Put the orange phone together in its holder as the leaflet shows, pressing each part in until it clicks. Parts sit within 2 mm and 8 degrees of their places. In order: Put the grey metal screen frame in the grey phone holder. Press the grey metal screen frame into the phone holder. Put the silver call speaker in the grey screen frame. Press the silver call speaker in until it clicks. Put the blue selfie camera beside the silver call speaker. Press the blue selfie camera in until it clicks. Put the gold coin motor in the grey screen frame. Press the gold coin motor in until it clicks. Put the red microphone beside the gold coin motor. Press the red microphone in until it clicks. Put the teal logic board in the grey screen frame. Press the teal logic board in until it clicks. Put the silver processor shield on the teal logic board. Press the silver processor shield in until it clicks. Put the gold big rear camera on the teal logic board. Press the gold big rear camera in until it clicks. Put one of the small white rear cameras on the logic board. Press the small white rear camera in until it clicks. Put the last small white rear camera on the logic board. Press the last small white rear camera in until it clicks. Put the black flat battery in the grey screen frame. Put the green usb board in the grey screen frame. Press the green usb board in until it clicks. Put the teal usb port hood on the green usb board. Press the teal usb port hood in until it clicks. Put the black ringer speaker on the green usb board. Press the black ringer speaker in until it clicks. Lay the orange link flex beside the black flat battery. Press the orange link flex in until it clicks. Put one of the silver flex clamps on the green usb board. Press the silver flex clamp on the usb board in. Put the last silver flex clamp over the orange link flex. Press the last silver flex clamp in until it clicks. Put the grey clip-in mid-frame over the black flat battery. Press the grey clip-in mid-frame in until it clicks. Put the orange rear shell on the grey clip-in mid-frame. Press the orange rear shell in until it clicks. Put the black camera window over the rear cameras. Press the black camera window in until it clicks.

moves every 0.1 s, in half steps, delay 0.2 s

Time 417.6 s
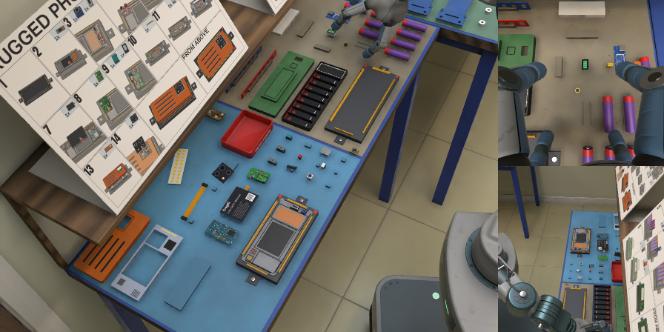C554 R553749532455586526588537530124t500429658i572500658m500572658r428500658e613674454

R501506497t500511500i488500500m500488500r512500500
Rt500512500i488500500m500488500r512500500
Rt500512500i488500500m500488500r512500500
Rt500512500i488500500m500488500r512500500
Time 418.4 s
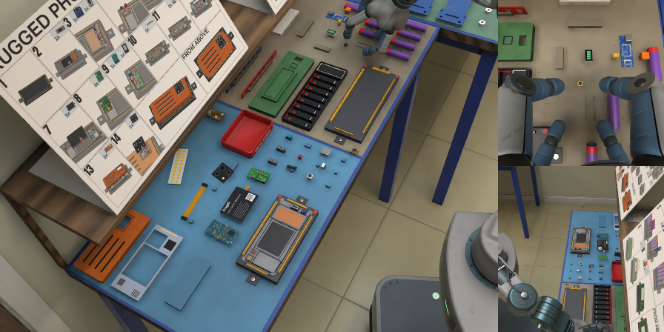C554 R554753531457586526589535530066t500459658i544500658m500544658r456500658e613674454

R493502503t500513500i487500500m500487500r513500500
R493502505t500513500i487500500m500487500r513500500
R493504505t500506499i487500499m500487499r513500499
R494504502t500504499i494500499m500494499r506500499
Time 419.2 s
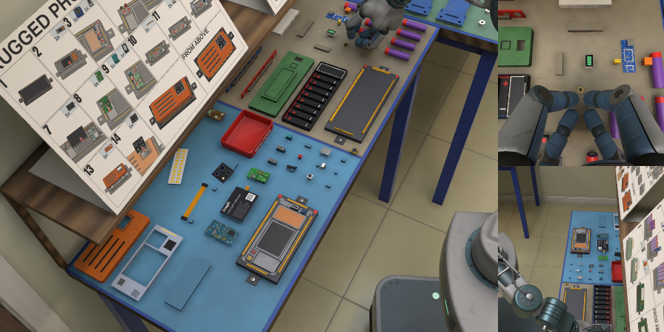C554 R551754532457586526589535530016t500483657i518500657m500518657r482500657e611676456

R493502503t500506497i489500495m500489495r511500495
R493502503t500499501i501500501m500500501r500500501
R494502502t500501500i499500500m500499500r501500500
R495504504t500504498i494500497m500494497r506500497
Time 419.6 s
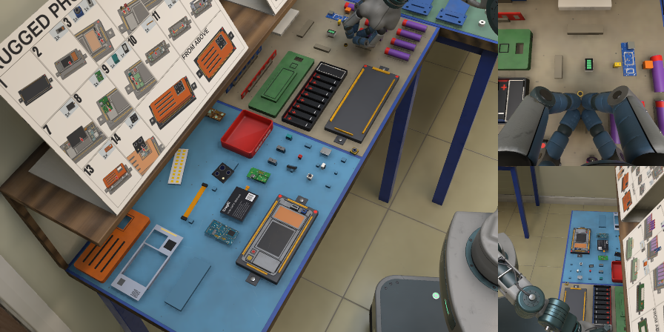C554 R549755533457586526589535530006t500487655i513500655m500512655r487500655e610676457

R493502503t500497501i503500502m500503502r497500502
R493502503t500496502
R493502503
R493502505
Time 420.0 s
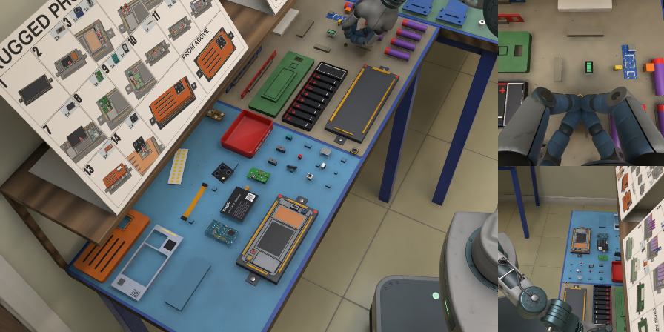C554 R548755534457586526589535530005t500488656i512500655m500512655r488500655e609677458

R488510507
R481520510
R481524510
R490518507e495518509
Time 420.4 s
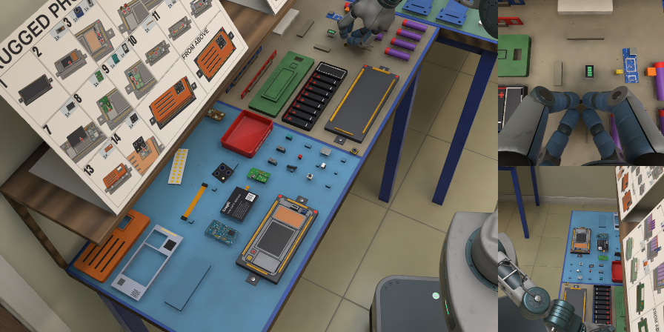C554 R546756535457586526589535530012t500484658i516500657m500516657r484500657e607678459

R499510503500500500500
R502506499
R497504499
R500502500
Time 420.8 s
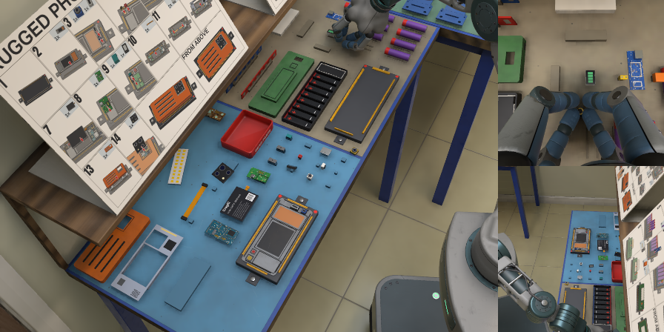C554 R544760537457587525589535530012t500484658i516500657m500516658r484500657e605682461

hold
R500500500
hold
Rt500505500i495500500m500495500r505500500
hold
Rt500505500i495500500m500495500r505500500
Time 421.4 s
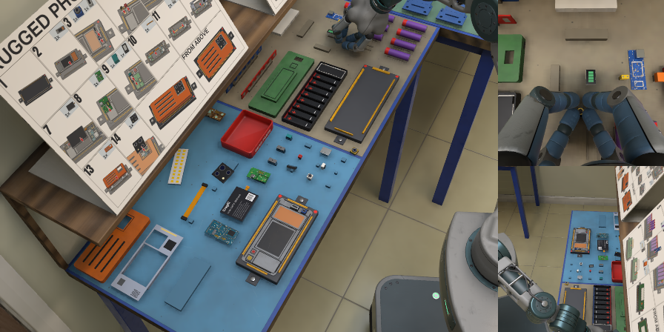C554 R544761537457587525589535530012t500484658i516500657m500516658r484500657e605682461

Rt500506500i495500500m500494500r506500500
Rt500506499i494500499m500494499r506500499
Rt500503499i497500499m500497499r503500499
Rt500505496i493500495m500492495r508500495
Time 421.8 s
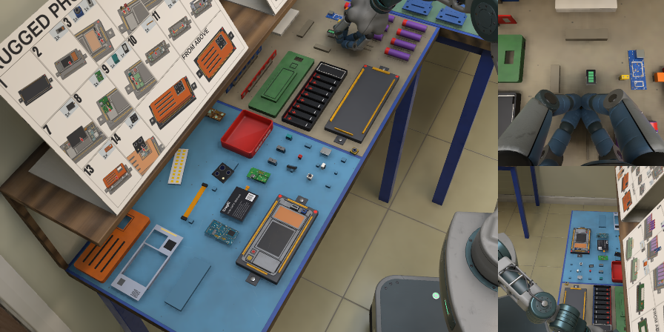C554 R544761537457587525589535530004t500489659i512500658m500512659r488500659e605682461

Rt500508495i489500493m500488493r512500493
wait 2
R500496500i490500495
R502490499
R508478494
R521470487
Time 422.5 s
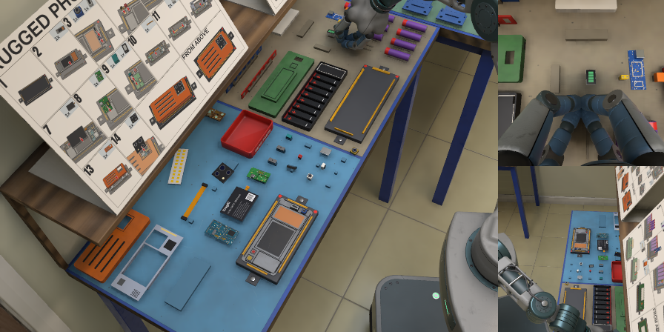C554 R544760537457587525589535530002t500490658i511500658m500512659r488500659e605682461

R544466475
R559470466
R542482476
R513494490
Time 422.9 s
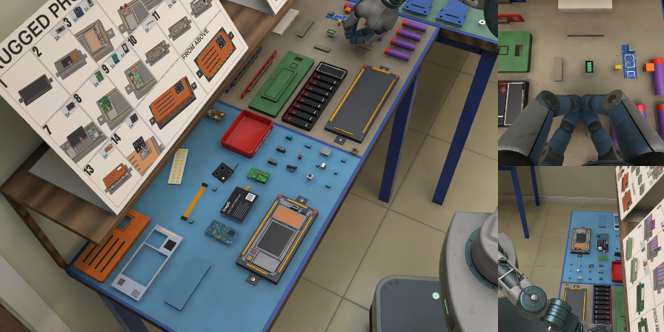C554 R550754533457586526589535530002t500490658i511500658m500512659r488500659e609677457

hold
hold
hold
hold
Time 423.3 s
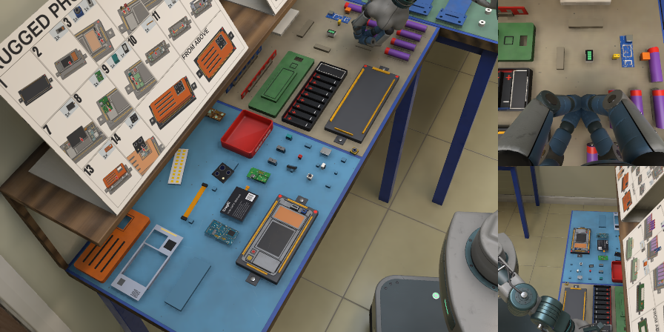C554 R554753530457586525589535530002t500490658i511500658m500512659r488500659e613674454

R487498475
R476494447
R462492421
R453492405
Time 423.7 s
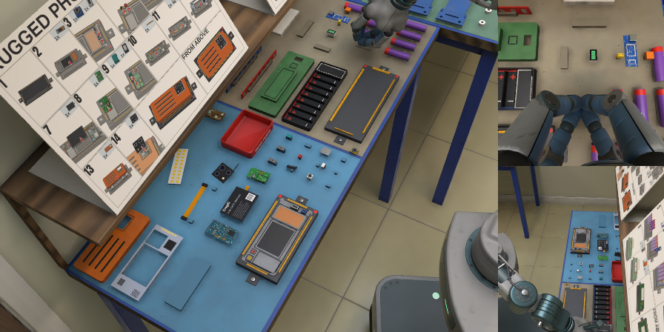C554 R552752527457587525589536530002t500490658i511500658m500512659r488500659e613674453

R449494396e497472436
R448494392e497478441
R450496393e494480446
R448496394
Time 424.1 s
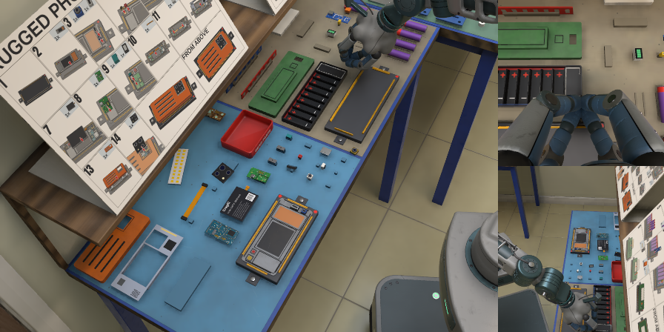C554 R542751506457586526589536530002t500490658i511500658m500512659r488500659e612667440

R447496394
R448498394
R448498394
R449498396
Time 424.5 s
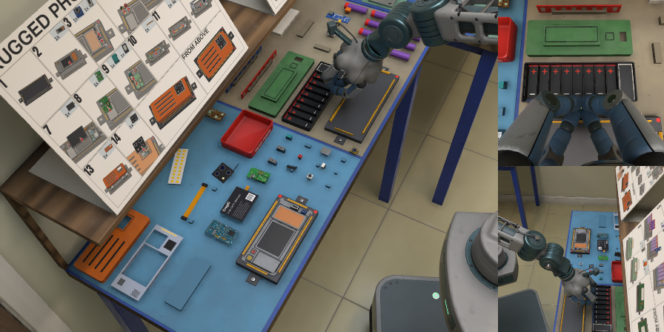C554 R531750483457586526589536530002t500490658i511500658m500512659r488500659e611662429

R448498394
R448500394
R448500394
R449500396e467506479
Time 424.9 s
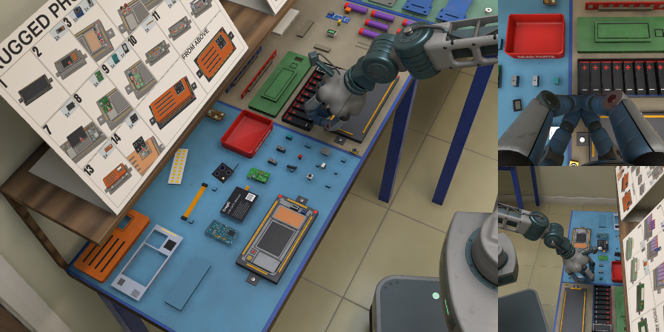C554 R519750460457586526589536530002t500490658i511500658m500512659r488500659e608660422

R447500394
R450502393
R447502394
R449502396
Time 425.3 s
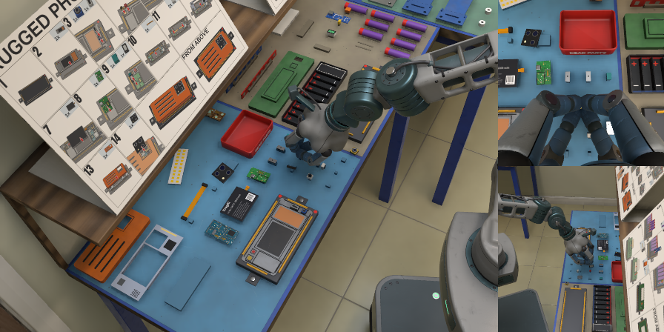C554 R508750437457586526589536530002t500490658i511500658m500512659r488500659e601661417

R448502394
R448504394
R448506394
R448506394500498500500e438524450
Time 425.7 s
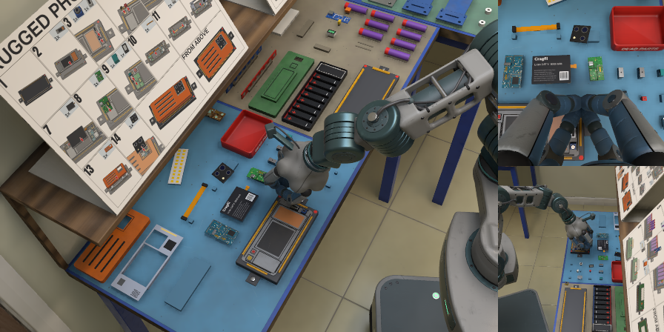C554 R497750414457587525589535530002t500490658i511500658m500512659r488500659e589662412

R448510394
R453512398
R461512419
R475510446
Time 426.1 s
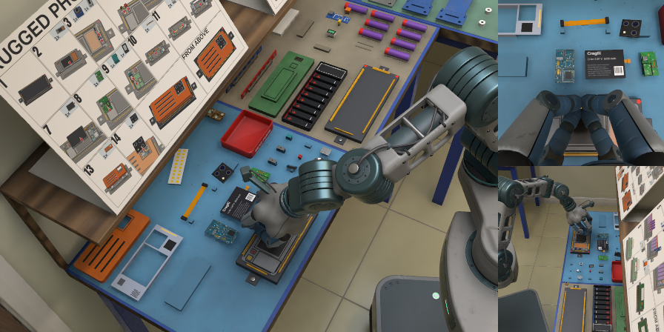C554 R486752391457587525589535530002t500490658i511500658m500512659r488500659e574667401

R487504475
hold
R500500500
hold
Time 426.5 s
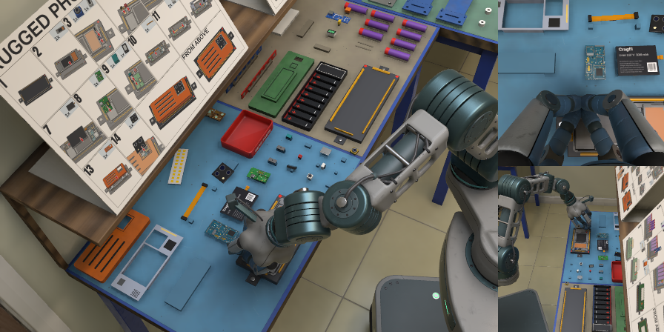C554 R481754381457587525589535530002t500490658i511500658m500512659r488500659e566671394

hold
R500506500
R501510502e504512498
R501512502e506514498
R501508502e504510498
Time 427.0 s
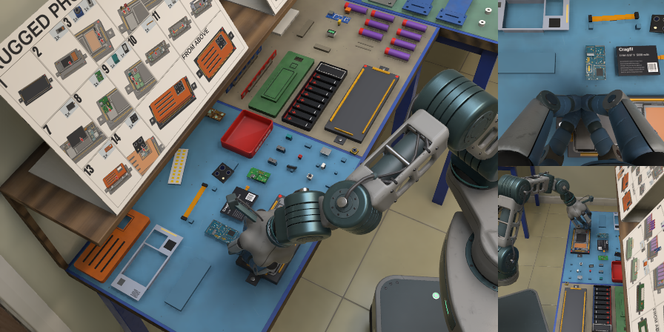C554 R481754381457587525589535530002t500490658i511500658m500512659r488500659e566671394

R500506500
R500504500
R500504500
hold
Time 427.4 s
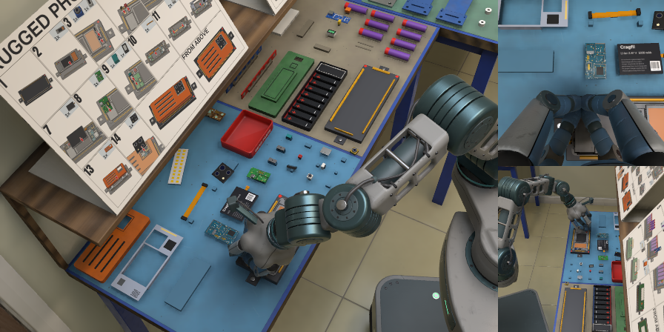C554 R481756381457587525589535530002t500490658i511500658m500512659r488500659e567673393

R500504500
hold
R499506498
hold
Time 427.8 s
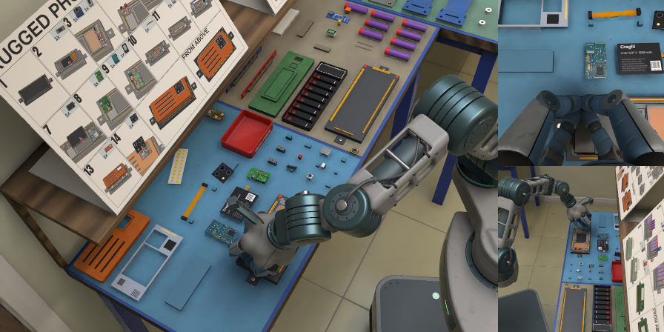C554 R481756381457587525588535530002t500490658i511500658m500511658r488500659e567673393

hold
R500506500m500489494
R500504500t500504497i494500496m500493495r508500495
R500500500t500498499i500500498m500500498r502500497
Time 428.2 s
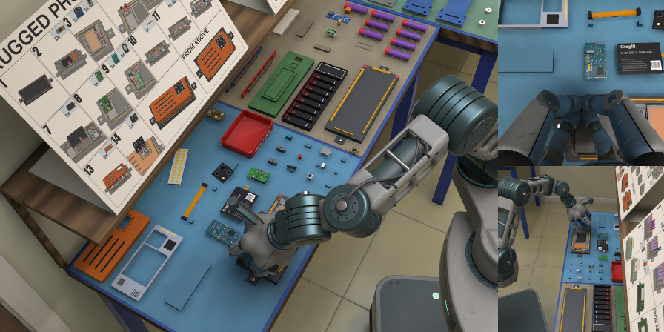C554 R481756381457587525588535530002t500490658i511500658m500511658r488500659e567673393

R500494500t500494500i505500500m500504500r497500499
R500486500t500494500i505500500m500505500r496500499
R500482500t500488499i516500500m500516500r483500499
R500482500t500486500i514500500r485500500
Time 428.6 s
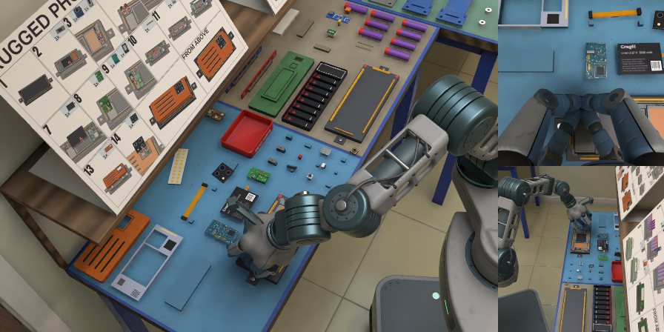C554 R481756381457587525588535531006t500487657i513500657m500513657r487500658e567673393

R500484500r489500500
R500488500r496500500
R500494500r499500500
hold
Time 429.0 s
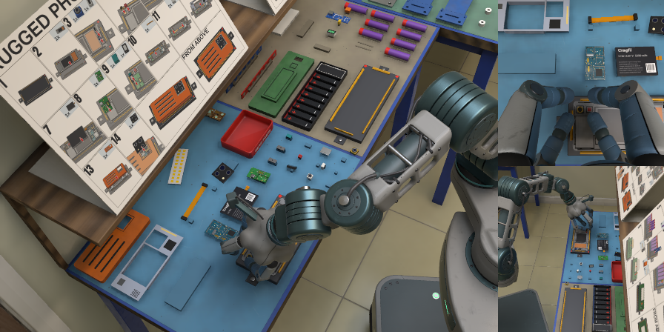C554 R481752381457587525588535531035t500473657i527500657m500527657r472500657e567672394

hold
R483502490
R468504481
R474510485
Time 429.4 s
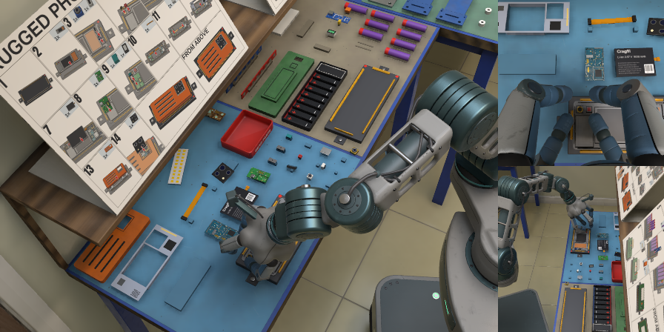C554 R481752381457587525588535530038t500471657i528500657m500528657r471500657e567672394

R492512497
R501510502
R500510500
R500506500
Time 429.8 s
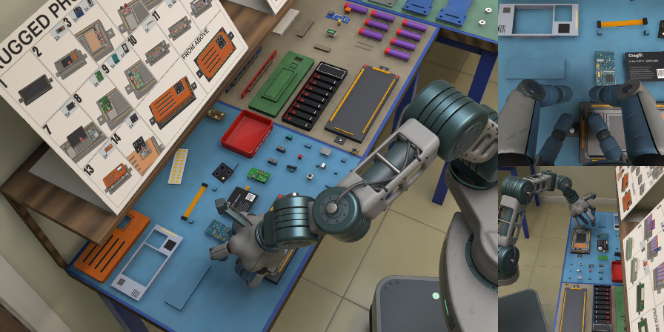C554 R476753379457587525589535530038t500471657i528500657m500529657r471500657e563674391

R503502501
R502500499
R498500496
R497502499
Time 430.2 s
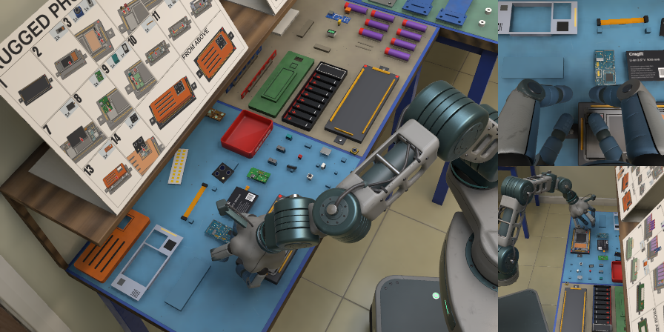C554 R477755379457587525589535530038t500471657i528500657m500528657r471500657e563674391

hold
R499502503
R500504500
R502506499
R502508499m500502501
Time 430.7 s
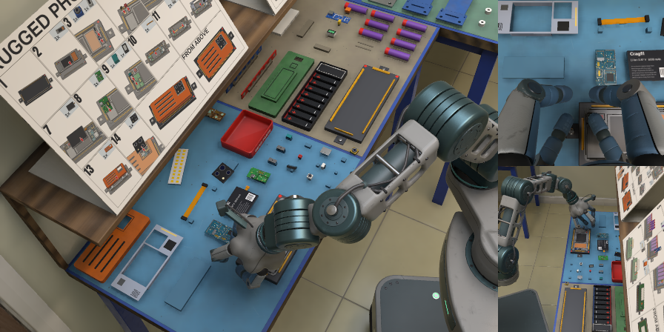C554 R476755379457587525588535530037t500471657i528500657m500528657r471500657e563674391

hold
R499504498m500504502
R499492498m500505502
R500478500
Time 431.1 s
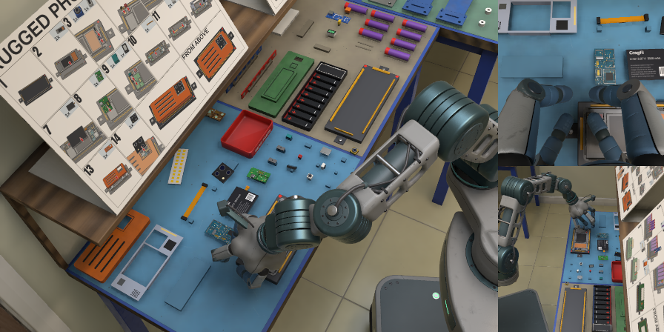C554 R477755379457587525589535530035t500471657i528500657m500526656r471500657e563674391

R506470515
R514470527m500499500
R511480521
hold
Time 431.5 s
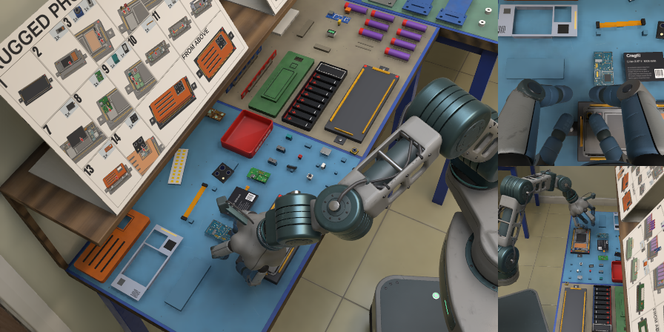C554 R477751380457587525588535531040t500471657i528500657m500530658r471500657e564673392

hold
hold
R513494521t500506500i495500500m500494500r505500500
R529490542t500512500i489500500m500488500r511500500e540488527
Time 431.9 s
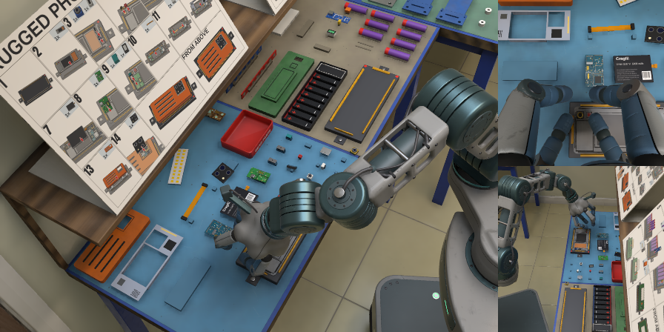C554 R479749382457587525588535531038t500471657i528500657m500529658r471500657e566671394

R548492567t500512500i489500500m500487500r512500500e559482538
R558496580500498500500t500501500i497500500m500498499r503500500e571476546
R561498587t500506497i490500496m500490495r510500496
R563502588t500503500i496500500m500497500r504500500
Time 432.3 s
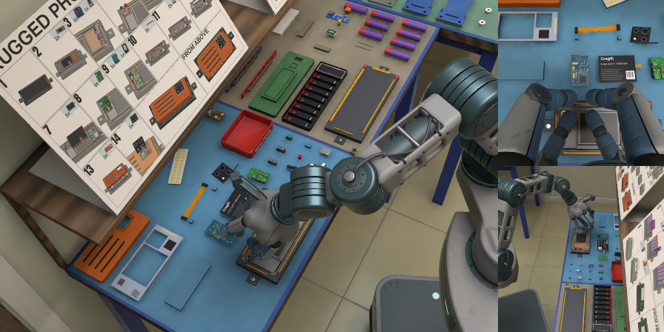C554 R485748391457587525588535531018t500481658i520500657m500519658r480500657e574669399

R563504586499498498500t500507497i491500496m500490496r509500496
R563506586t500512494i483500490m500482490r517500490
R562508589t500498501i503500501m500502501r498500501
R563510588t500502500i495500498m500495498r505500498
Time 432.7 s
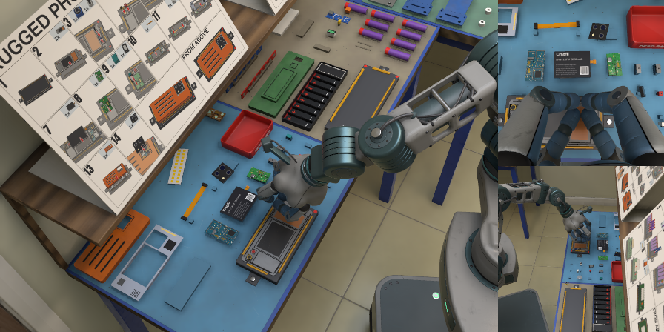C554 R498748409456586524588536532008t500486656i513500656m500513656r487500656e590663409

R563512588499498498500t500508496i486500492m500486492r514500492
R559512583t500512493i481500489m500481488r519500489
R548512567t500509495i485500491m500484491r516500491
R532510545500500500500t500497501i502500501m500501501r498500501
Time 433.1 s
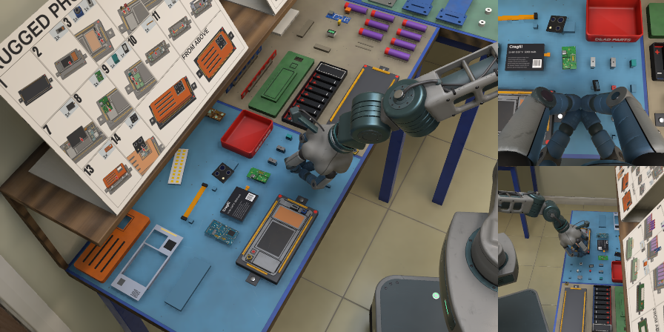C554 R512750429456587524588535533002t500489655i511500654m500510655r489500654e604660414

R516506523t500502499i496500498m500495497r504500498
R506502508t500506497i489500494m500488493r511500494
hold
Ri490500494m500489494r511500494
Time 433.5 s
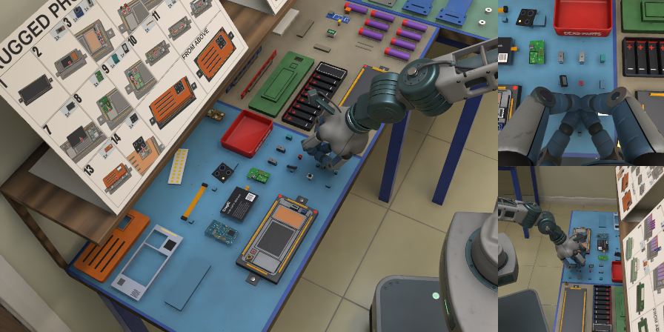C554 R520752439456587524588535533004t500488655i512500655m500511655r489500655e610660416

R497500499t500505498i491500495m500490495r509500495
R485506506500502500500t500504498i492500496m500491495r508500496
R473510514500504500500
R465512515500504500500t500504498i493500496m500492495r507500496
